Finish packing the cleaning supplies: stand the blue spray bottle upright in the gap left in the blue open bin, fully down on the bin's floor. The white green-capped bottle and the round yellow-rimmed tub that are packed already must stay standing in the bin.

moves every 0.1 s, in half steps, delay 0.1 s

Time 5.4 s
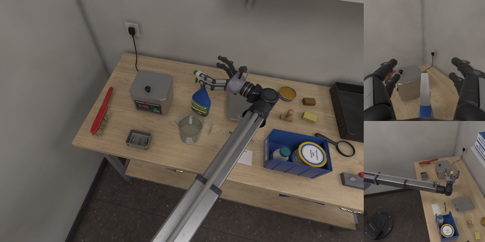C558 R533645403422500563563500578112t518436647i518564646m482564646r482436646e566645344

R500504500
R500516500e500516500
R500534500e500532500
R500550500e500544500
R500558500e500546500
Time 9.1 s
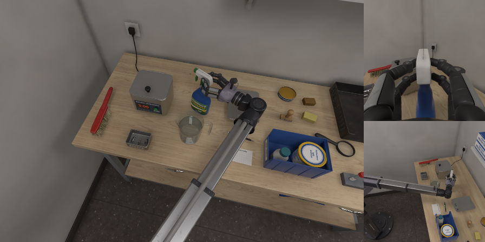C558 R530662406422500563563500578017t518483645i518515646m482520646r482479646e563662347

R498434499e500454500
R498442499e500456500
R501444498e500456500
R501444498e500456500
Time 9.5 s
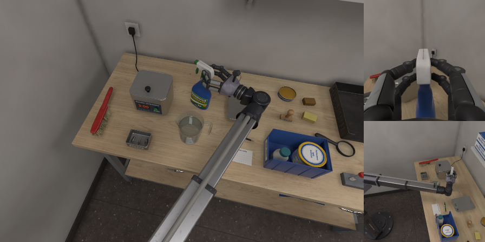C558 R530650406422498563563500578017t518483645i518515646m482520646r482479646e563652347

R499448497e500456500
R498446499e500454500
R498446499e500456500
R500444500e500456500
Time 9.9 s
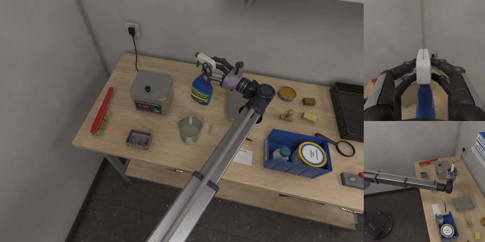C558 R530640406422498563563500578017t518483645i518515646m482520646r482479646e563642347

R499446497e500454500
R499448497e500456500
R499452497e500454500
R500462500e500460500
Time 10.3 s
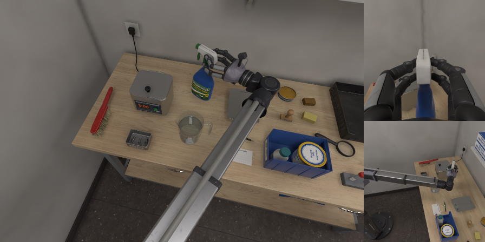C558 R530630406422499563563500578017t518483645i518515646m482520646r482479646e563632347

R500478500
hold
hold
R499498497
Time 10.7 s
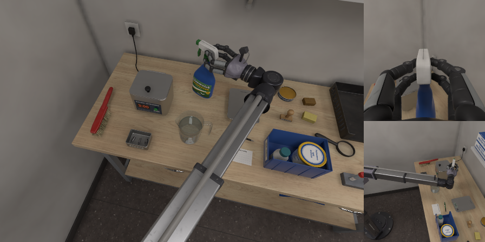C558 R530627406422500563563500578017t518483645i518515646m482520646r482479646e563626347

hold
hold
R507498492502508501500
R515498486502516501500
R524496477500522500500t500530483r500551465
